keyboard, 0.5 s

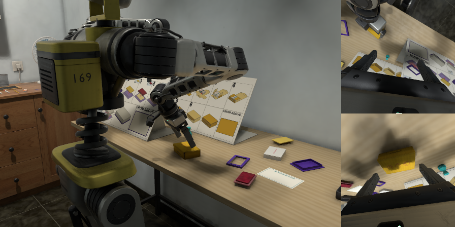R 52 397 1054, 43 88 19, -40 0 92, 110. L -41 190 1173, 0 100 0, -81 0 58, 110. Base. Camera 461, 0 27 96, 100 1 0

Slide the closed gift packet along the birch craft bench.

R> d11 r62 s34 k5 q3 j9
